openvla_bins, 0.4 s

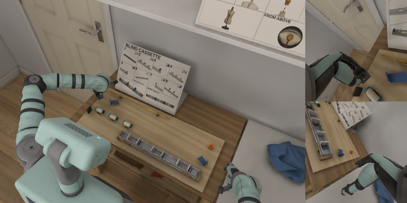R 314 324 1003, 0 63 78, 9 -78 63, 74, tips 13 -4 104, 17 81 107, 3 83 105. L -301 -46 1333, 0 62 78, 66 59 -47, 23, tips 13 -21 104, 17 -56 105, 3 -56 105. Base. Camera 1128, 0 -62 -78

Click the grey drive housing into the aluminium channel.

128 128 128 128 128 128 234 128 128 128 128 128 128 128 128 128 182 163 92 127 175 192 24 128 128 128 128 128 128 128 128 128 128 128 128
